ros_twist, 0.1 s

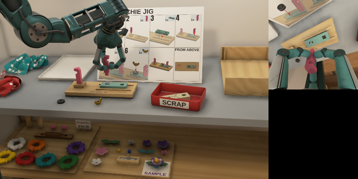R 448 -205 102, -1 11 -99, -78 -63 -7, 13, tips 0 -17 136, 10 6 135, -14 8 136. Camera -575 -635 541, 86 28 -43, 28 -96 -6

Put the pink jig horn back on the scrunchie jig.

twist: {linear: {x: 0.031, y: -0.109, z: -0.055}, angular: {x: 0.03, y: 0.01, z: -0.18}}
gripper: {position: 0.000}
thumb: {thumb_x: 0.000, thumb_y: 0.000, thumb_z: 0.000}
index: {index_x: 0.000, index_y: 0.000, index_z: 0.000}
middle: {middle_x: 0.000, middle_y: 0.000, middle_z: 0.000}
